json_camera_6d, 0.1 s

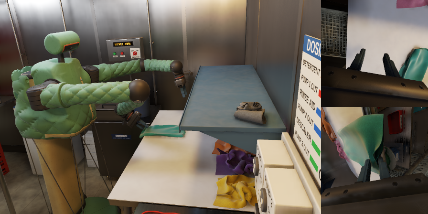R -99 141 1774, 81 59 3, -55 73 41, 20. L 174 -90 1873, 30 92 26, -28 35 -89, 46. Base. Camera 1646, -8 -94 -34
{"right": {"position": [-0.099, 0.141, 1.774], "rotation": [-0.221, 0.351, -0.910, -0.546, 0.729, 0.413], "gripper": 0.020}, "left": {"position": [0.174, -0.090, 1.873], "rotation": [0.909, -0.197, -0.366, -0.283, 0.352, -0.892], "gripper": 0.046}, "base": [0.000, 0.000, 0.000]}

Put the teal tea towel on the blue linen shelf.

{"right": {"position": [-0.099, 0.140, 1.774], "rotation": [-0.221, 0.351, -0.910, -0.545, 0.730, 0.414], "gripper": 0.013}, "left": {"position": [0.175, -0.090, 1.873], "rotation": [0.909, -0.198, -0.366, -0.283, 0.352, -0.892], "gripper": 0.056}, "base": [0.000, 0.000, 0.000]}
